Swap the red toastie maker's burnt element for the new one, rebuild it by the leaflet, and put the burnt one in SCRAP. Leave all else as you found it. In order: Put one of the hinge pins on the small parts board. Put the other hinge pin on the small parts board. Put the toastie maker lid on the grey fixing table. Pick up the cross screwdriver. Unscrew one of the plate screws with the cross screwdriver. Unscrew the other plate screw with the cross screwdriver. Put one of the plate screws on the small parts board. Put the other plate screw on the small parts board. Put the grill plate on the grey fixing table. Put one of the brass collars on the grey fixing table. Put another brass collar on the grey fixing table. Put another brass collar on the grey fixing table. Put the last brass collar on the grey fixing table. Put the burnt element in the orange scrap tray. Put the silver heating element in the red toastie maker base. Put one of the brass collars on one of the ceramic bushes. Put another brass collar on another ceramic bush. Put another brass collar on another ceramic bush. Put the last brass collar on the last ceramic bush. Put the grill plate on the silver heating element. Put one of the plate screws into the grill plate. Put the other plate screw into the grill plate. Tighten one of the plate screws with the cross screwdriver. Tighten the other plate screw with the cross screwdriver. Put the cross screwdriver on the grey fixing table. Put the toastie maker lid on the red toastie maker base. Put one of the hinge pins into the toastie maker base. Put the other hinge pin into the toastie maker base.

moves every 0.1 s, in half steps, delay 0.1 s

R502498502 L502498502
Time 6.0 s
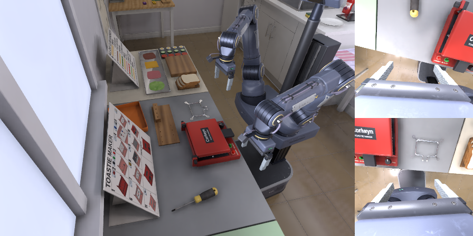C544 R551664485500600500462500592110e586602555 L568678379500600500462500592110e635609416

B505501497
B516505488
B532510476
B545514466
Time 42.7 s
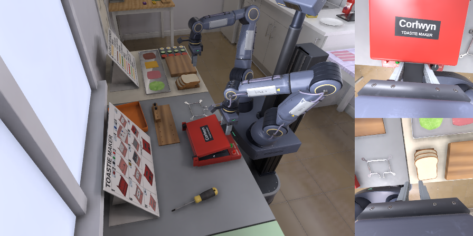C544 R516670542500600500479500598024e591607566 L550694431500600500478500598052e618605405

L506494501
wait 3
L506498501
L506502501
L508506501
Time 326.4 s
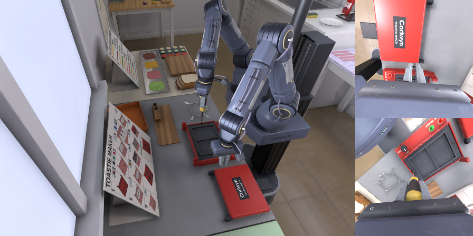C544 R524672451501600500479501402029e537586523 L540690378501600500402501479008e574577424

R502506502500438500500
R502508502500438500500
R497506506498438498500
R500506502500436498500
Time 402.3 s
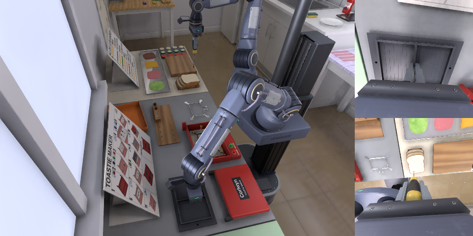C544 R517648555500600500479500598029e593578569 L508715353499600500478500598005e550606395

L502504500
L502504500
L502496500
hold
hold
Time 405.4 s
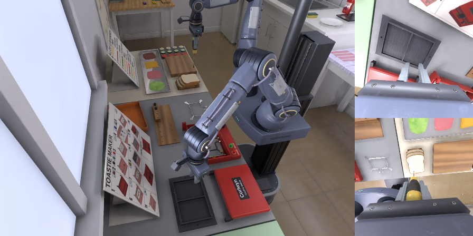C544 R517648555500600500479500598029e593578569 L511693365500600500445500584024e559590409

L513498538500466500500
L511498538500468500500e500490532
L511498538500468500500e499490534
L511498538500468500500
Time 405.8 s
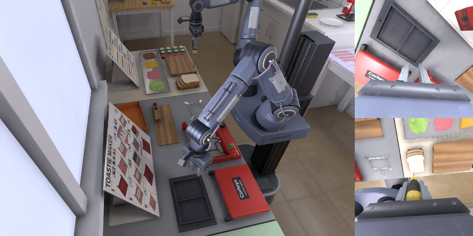C544 R517648555500600500479500598029e593578569 L513693372500600499427501568024e560587415

L511498536500468500500
L513500536500468500500
L513502538500466500500
L513500540500468500500
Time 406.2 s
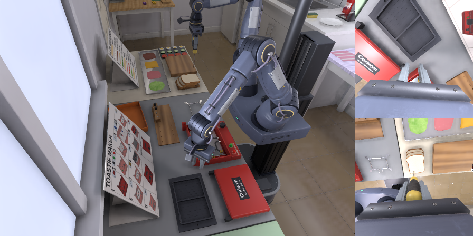C544 R517648555500600500479500598029e593578569 L515693380500600499413501550024e561585421

L513498538500468500500
L513498538502468500500
L513498538502466500500
L513498538500468500500
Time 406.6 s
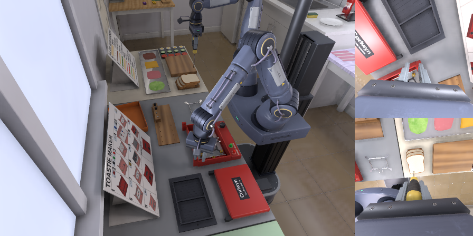C544 R517648555500600500479500598029e593578569 L517693388500600500404500528024e563583427

L511496538500468500500
L513496538500468500500
L513498538500468500500
L513500538500468500500
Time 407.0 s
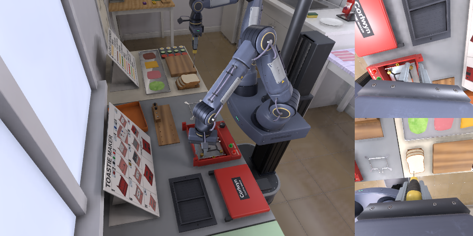C544 R517648555500600500479500598029e593578569 L519692396500600500400500505024e565582434

L511502536500468500500
L509510534500470500500
L508520529500472500500
L505536519500482500500e475518521
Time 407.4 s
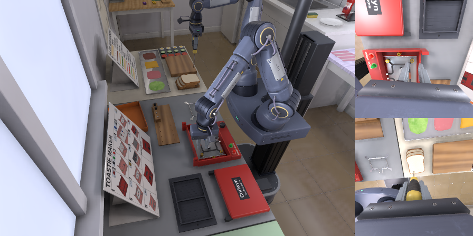C544 R517648555500600500479500598029e593578569 L521694403500600500402500483024e565582441

L505548511
L504544503
L504528501
L504510499
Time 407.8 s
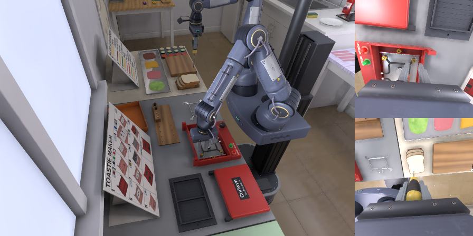C544 R517648555500600500479500598029e593578569 L521702405501600500403501477024e559586441

hold
L502500500
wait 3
L502500498
L502504498
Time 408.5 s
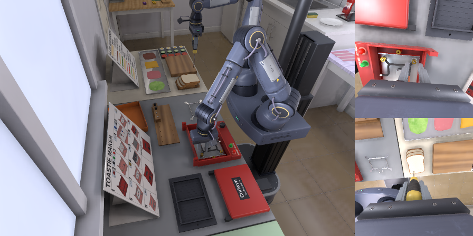C544 R517648555500600500479500598029e593578569 L522704405501600500403500478024e559586441

L502508498
L502510498
L502512498
L502512500500502500500
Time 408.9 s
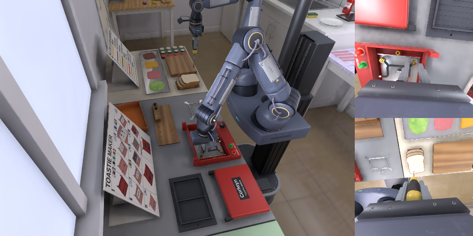C544 R517648555500600500479500598029e593578569 L522706405501600500403500478024e558587440

L502512500
L500510500
L500510498
L500512498
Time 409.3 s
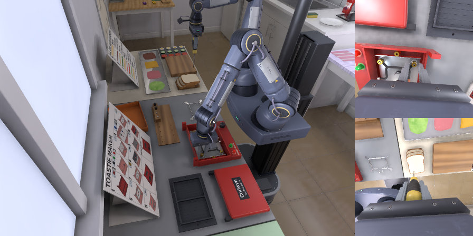C544 R517648555500600500479500598029e593578569 L522708405501600500402501478024e556588440

L500510500
L500508500
L502506498
L502504498
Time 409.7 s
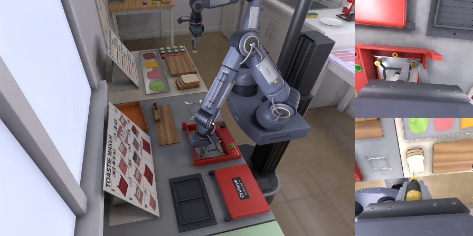C544 R517648555500600500479500598029e593578569 L521710405501600500402501478024e555589439

hold
hold
L502498500500500500476
hold
hold
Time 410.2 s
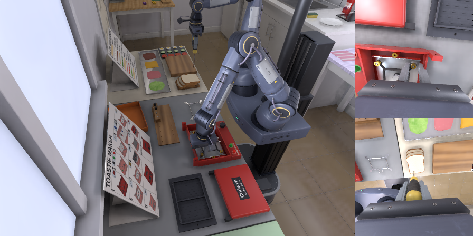C544 R517648555500600500479500598029e593578569 L521710405501600500402501478021e554589439

hold
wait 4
L500498498
L500496498
L502494498
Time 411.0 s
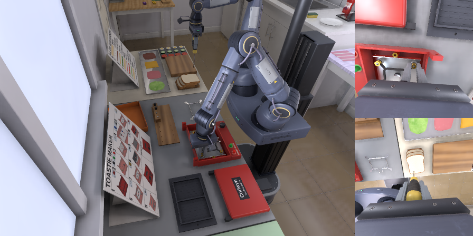C544 R517648555500600500479500598029e593578569 L521710405501600500402501478013e554589439

L502490498
L502488498
L502490498
L502490498
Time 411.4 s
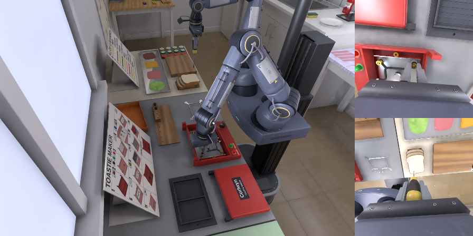C544 R517648555500600500479500598029e593578569 L521708405501600500402501478013e556588439

L502490500
L500490500
L500490498
L502492498
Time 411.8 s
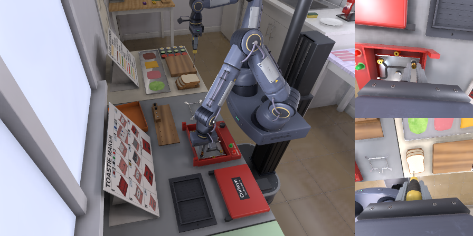C544 R517648555500600500479500598029e593578569 L521707405501600500402501478013e557588440

L502494498
L504496501
hold
hold
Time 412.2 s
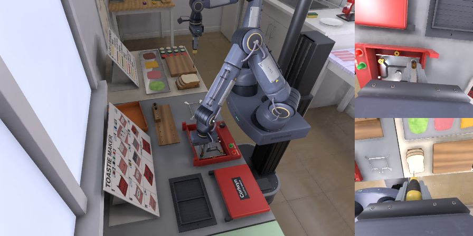C544 R517648555500600500479500598029e593578569 L521706405501600500402501478013e557587440

hold
L500492498
L500482498
L500466498
L498452498
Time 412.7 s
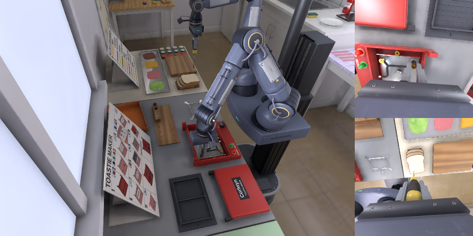C544 R517648555500600500479500598029e593578569 L521704405501600500402501478013e559586441

L483446492
L465450487
L448468479
L439486473
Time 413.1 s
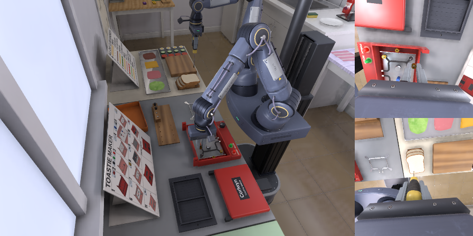C544 R517648555500600500479500598029e593578569 L516693403501600500402501478013e561585441

L431500470
L431506472
L445526476
L460548482
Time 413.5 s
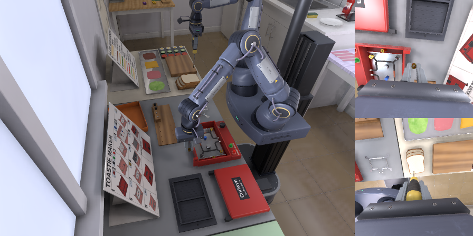C544 R517648555500600500479500598029e593578569 L502694397501600500402501478013e551592438

L481566491e459542490
L494572499e466538495
L502566500500500502500e473532494
L502554500e479528493
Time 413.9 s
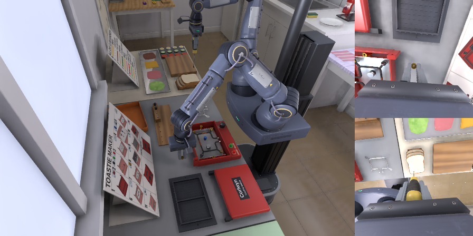C544 R517648555500600500479500598029e593578569 L498708396501600500402501478013e544600436

L502536500e484520496
L502522500e490514497
L504510501e494506497
Le498504500
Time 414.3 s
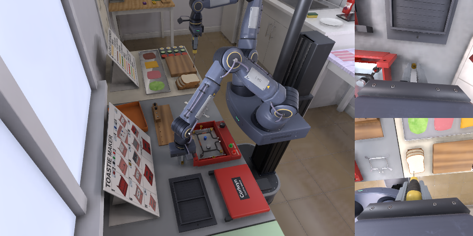C544 R517648555500600500479500598029e593578569 L498715396501600500402501478013e541603435

hold
hold
hold
hold
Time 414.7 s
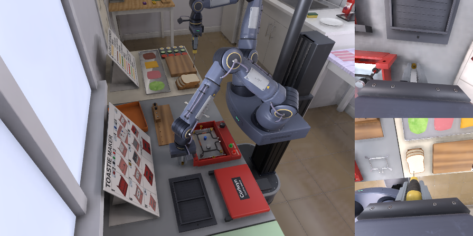C544 R517648555500600500479500598029e593578569 L499715396501600500402501478013e542603435

L502502500
L502504500
L502506498
L502506498
L502506498
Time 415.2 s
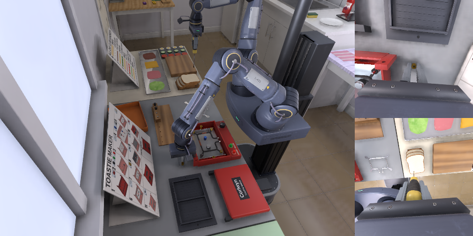C544 R517648555500600500479500598029e593578569 L499716396501600500402501478013e541604435

L502506498
L502506498
L502498500
hold
hold
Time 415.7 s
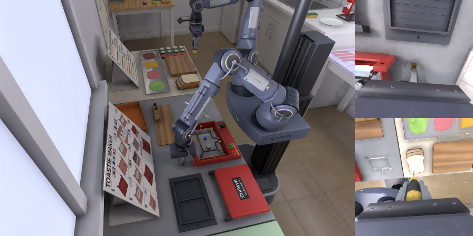C544 R517648555500600500479500598029e593578569 L499717396501600500402500478013e541604435

L502500498
hold
hold
L502498498500500500514
L502498498500500502511
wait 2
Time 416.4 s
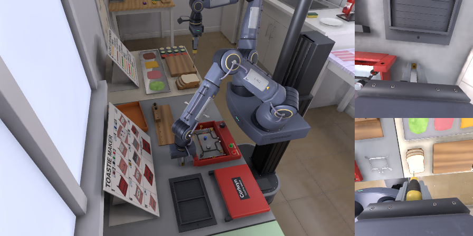C544 R517648555500600500479500598029e593578569 L499717396500600500402500478013e541604435

hold
hold
hold
hold
L502492500
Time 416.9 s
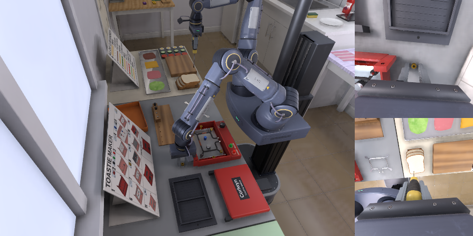C544 R517648555500600500479500598029e593578569 L499717396500600500402500478024e541604435

L502482500
L502462500
L504446499
L502434498
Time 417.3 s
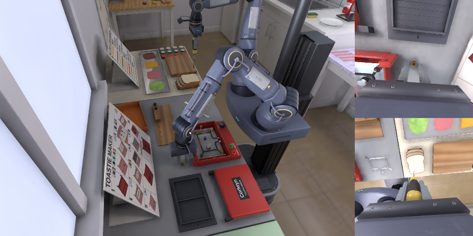C544 R517648555500600500479500598029e593578569 L499710396500600500402500478024e544600436

L504428499502500498500
L510424503
L523430507
L544452514
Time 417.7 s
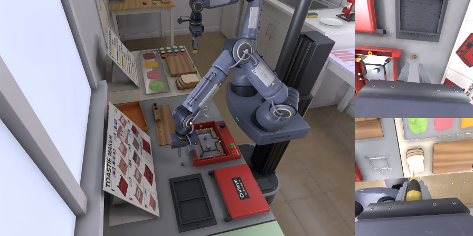C544 R517648555500600500479500598029e593578569 L501695397500600500402500478024e551592437

L564474519
L574490520
L574496520e544468518
L576500521e544472516
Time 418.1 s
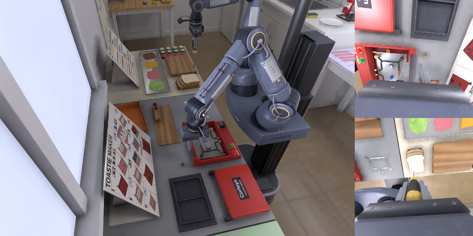C544 R517648555500600500479500598029e593578569 L514692401500600501402500478024e561584440

L578500523
L576500521
L576500521
L576500523
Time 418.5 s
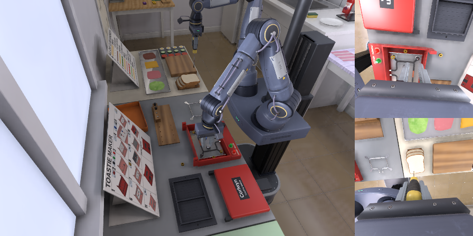C544 R517648555500600500479500598029e593578569 L530692405500600501402500478024e572578441

L572502522
L566516519
L556534516
L537548509
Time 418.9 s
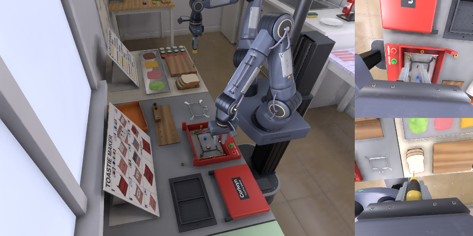C544 R517648555500600500479500598029e593578569 L543696410500600501402500478024e579575441

L520550503
L508540499
L502526498
L502512500
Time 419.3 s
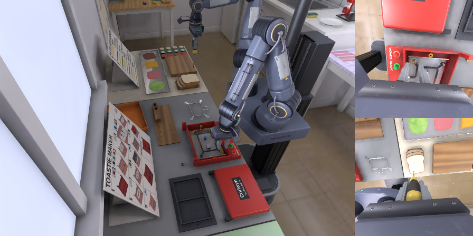C544 R517648555500600500479500598029e593578569 L545704410501600500402501478024e573578437

hold
hold
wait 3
L502502500
L502508500
